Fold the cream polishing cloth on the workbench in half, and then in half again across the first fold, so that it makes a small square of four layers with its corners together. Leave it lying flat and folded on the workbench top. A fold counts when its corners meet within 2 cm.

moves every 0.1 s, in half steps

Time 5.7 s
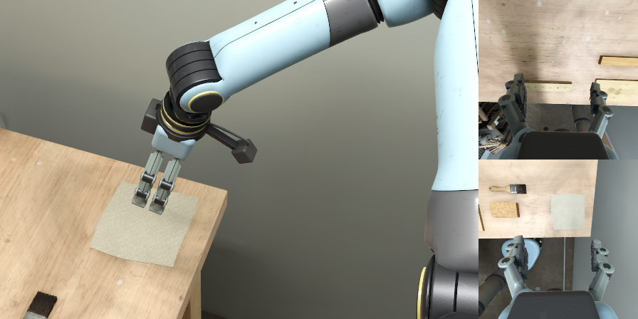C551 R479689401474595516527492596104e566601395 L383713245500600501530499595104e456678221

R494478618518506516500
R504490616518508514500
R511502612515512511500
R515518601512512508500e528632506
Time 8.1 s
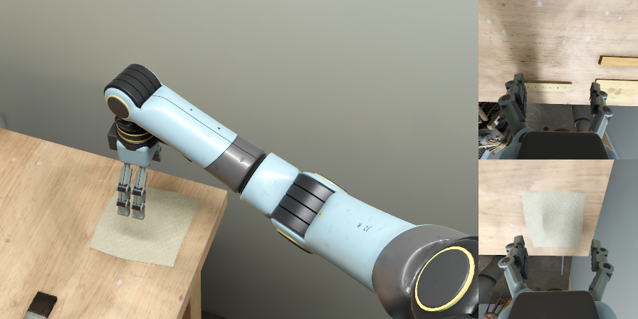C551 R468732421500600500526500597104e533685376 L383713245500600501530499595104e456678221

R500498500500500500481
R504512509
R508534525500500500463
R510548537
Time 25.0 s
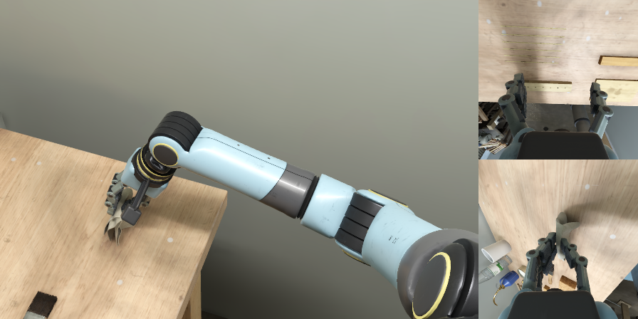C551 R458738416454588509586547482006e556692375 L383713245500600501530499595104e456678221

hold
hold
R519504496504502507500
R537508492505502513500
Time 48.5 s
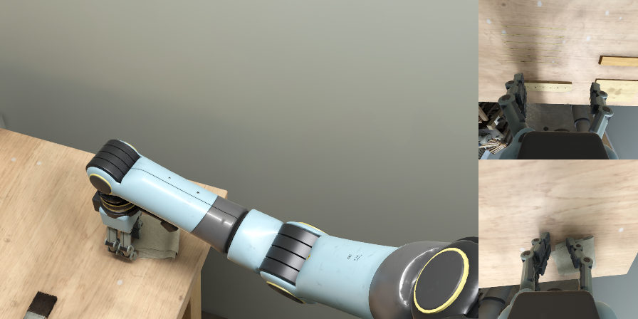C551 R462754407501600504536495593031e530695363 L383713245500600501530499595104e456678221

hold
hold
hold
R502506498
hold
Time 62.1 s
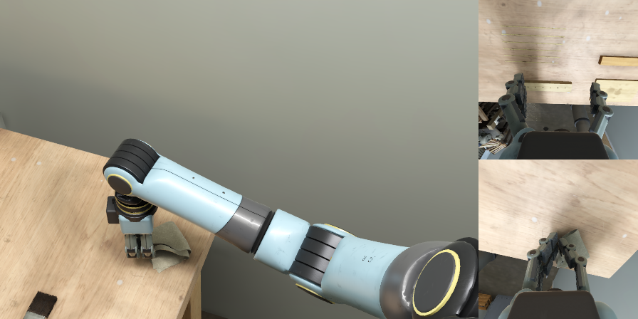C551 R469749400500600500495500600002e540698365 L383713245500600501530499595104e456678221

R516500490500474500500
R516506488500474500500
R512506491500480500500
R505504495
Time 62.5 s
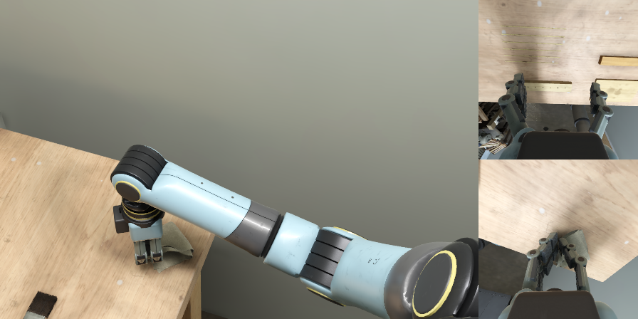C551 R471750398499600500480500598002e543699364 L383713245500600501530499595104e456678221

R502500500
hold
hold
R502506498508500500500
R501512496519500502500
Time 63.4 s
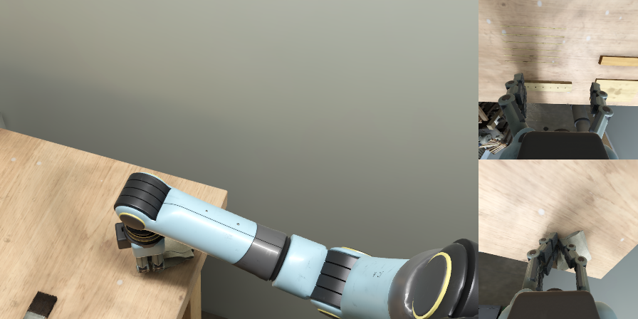C551 R471752397497599516480483597002e547704359 L383713245500600501530499595104e456678221

R500498500
R502496500498500500530
R503490493489498498500
R502486491481498496514
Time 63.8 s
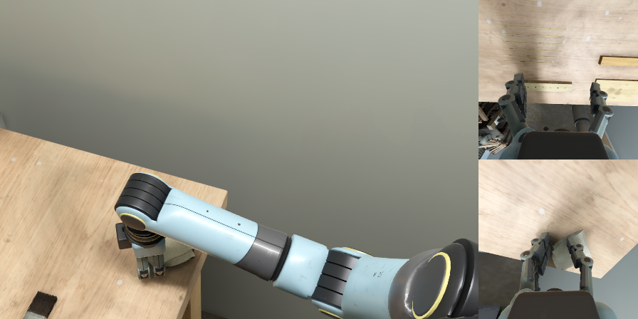C551 R472752396497599514479485597034e547703359 L383713245500600501530499595104e456678221

R500482492476500495500
R501482496478500495500
R502488498487500497500
hold
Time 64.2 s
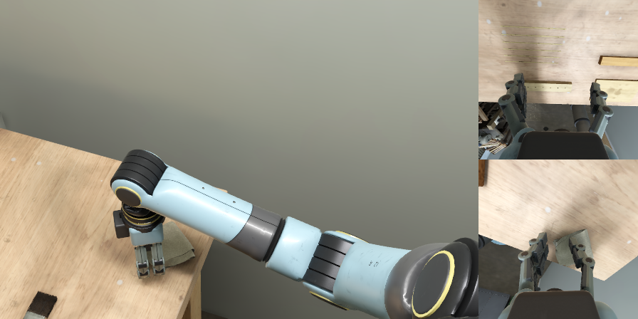C551 R472749395500600500479500598040e544700363 L383713245500600501530499595104e456678221

hold
R500498500
R502498502500504500510
R506498507500526500500
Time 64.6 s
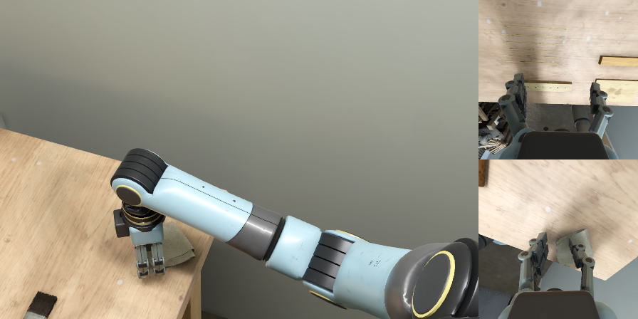C551 R472749395500600500482500598043e544700364 L383713245500600501530499595104e456678221

R513498511500550500500
R516498517498572500500
R519498522498586500500
R521500522500590498500
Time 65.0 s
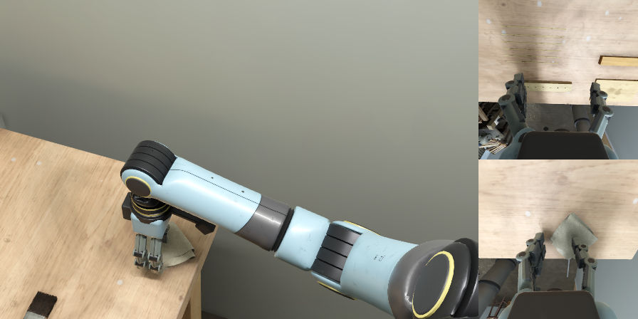C551 R475748400500600500535500594050e547698367 L383713245500600501530499595104e456678221

R523502521500590498500
R519504518500580500500
R516506517500566500500
R508512508500538500500
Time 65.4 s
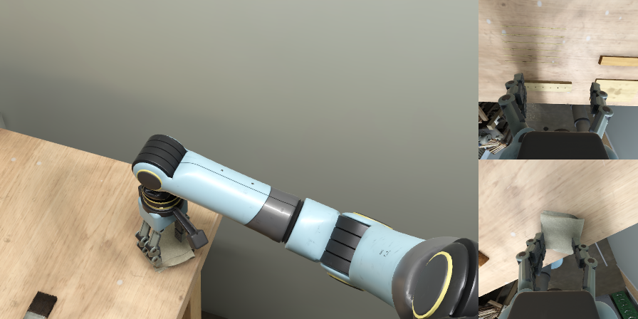C551 R479750403500600500578500563050e551697369 L383713245500600501530499595104e456678221

R505518503500514500500
R502520500
R500516500
R500510500
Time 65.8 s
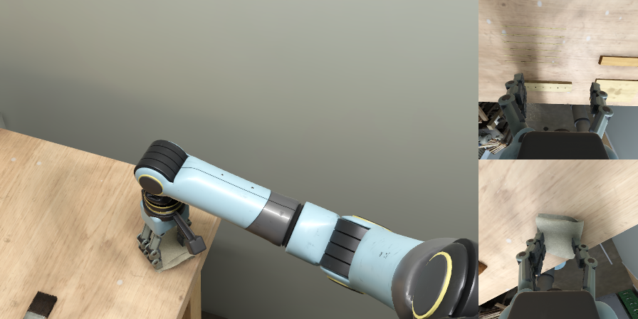C551 R479753403500600500579500561050e551697368 L383713245500600501530499595104e456678221

hold
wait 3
R500502500
R496502501
R488502503
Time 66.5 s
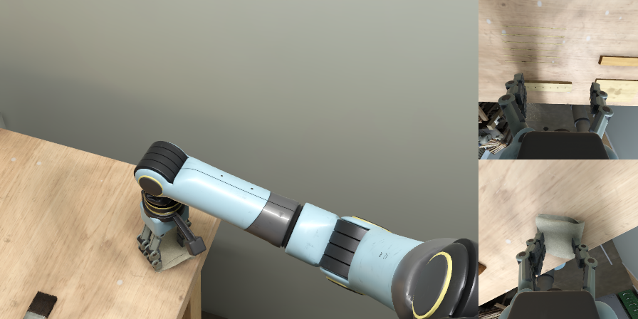C551 R479754403500600500579500561050e550698368 L383713245500600501530499595104e456678221

R482502504
R477502507
R477502507
R477502507
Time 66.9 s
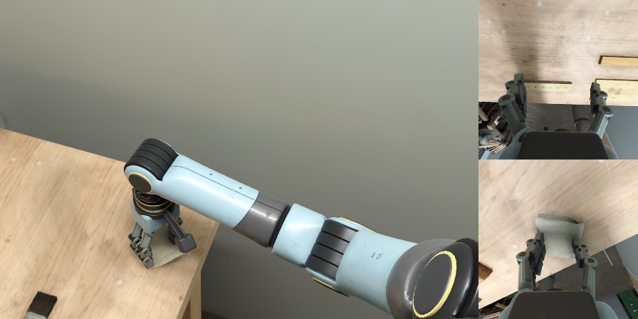C551 R474754405500600500579500561050e545697367 L383713245500600501530499595104e456678221

R485502506
R493502504
hold
R500502500
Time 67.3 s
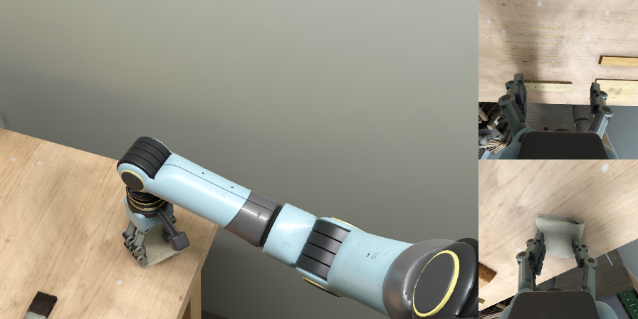C551 R472754405500600500579500561050e542697367 L383713245500600501530499595104e456678221

hold
R500484500500500500508
R500452500
R500424502500500500524
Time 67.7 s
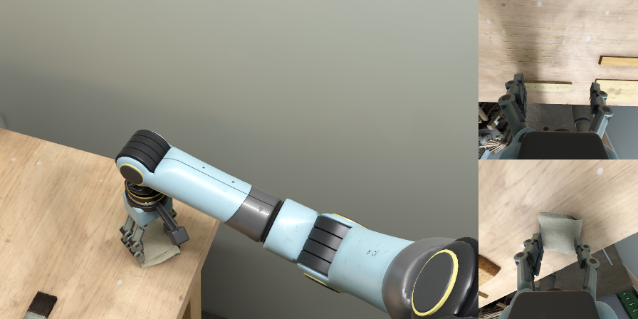C551 R472748405499600500579501561059e543696368 L383714245500600501530499595104e456678221

R502412500
R502412500500500498530
R500414500
R500422500500500498516
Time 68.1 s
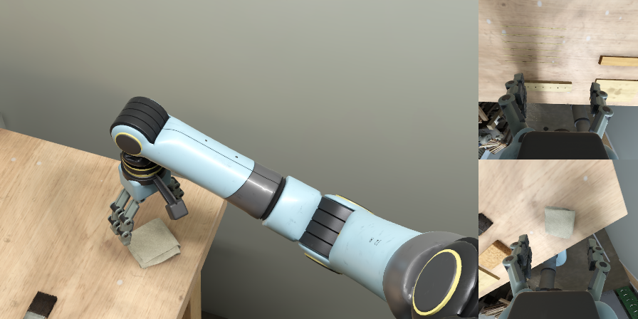C551 R472730405500600500579500561095e543692373 L383713245500600501530499595104e456678221

R500436500
R502458500
R502480500
hold
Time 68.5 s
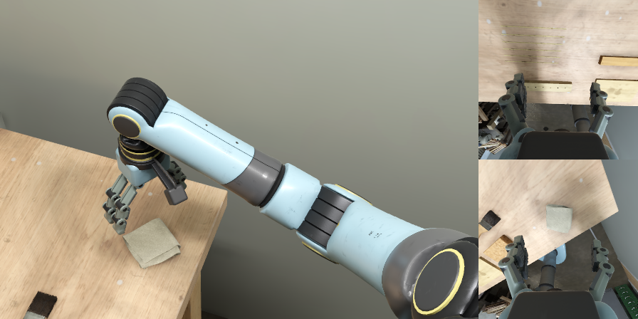C551 R472723405500600500579500561104e542689375 L383713245500600501530499595104e456678221

hold
hold
hold
hold
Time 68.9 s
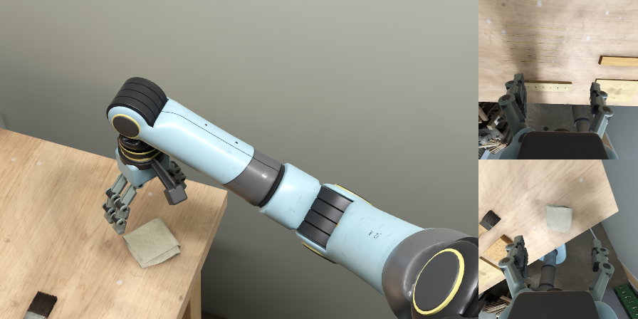C551 R472723405500600500579500561104e542689375 L383713245500600501530499595104e456678221

hold
hold
hold
hold
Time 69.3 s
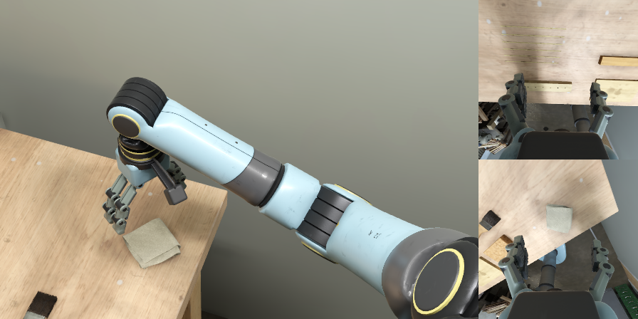C551 R472723405500600500579500561104e542689375 L383713245500600501530499595104e456678221

done
